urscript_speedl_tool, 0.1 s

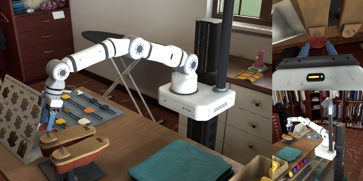R -365 597 1033, -28 94 -19, 58 1 -81, 54. Base. Camera 806, -1 41 91, 100 2 0

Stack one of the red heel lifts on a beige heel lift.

speedl(in_tool([0.003, 0.002, 0.012, 0.00, 0.00, 0.00]), a=5)
rq_move(151)
set_base([0.000, 0.000, 0.00])
